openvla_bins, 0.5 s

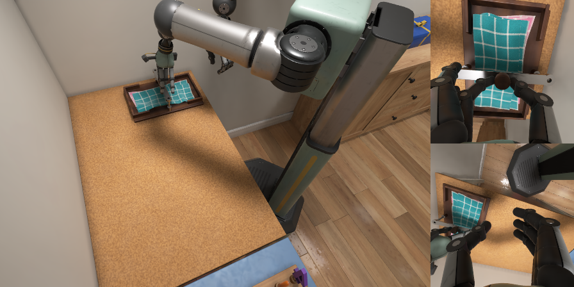R 12 -311 1009, -8 58 81, 72 59 -36, 40, tips 0 -29 145, 23 27 147, 0 28 147, -23 28 147. L -242 -290 1165, -25 63 74, -41 -76 50, 22, tips 0 21 145, 23 -77 145, 0 -19 146, -23 -87 141. Base. Camera 903, 7 -58 -81

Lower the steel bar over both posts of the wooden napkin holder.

128 128 128 128 128 128 80 128 128 128 128 128 128 128 128 128 128 128 128 128 134 136 128 128 128 15 128 128 128 128 128 128 128 128 128 128 128 128 128 128 128
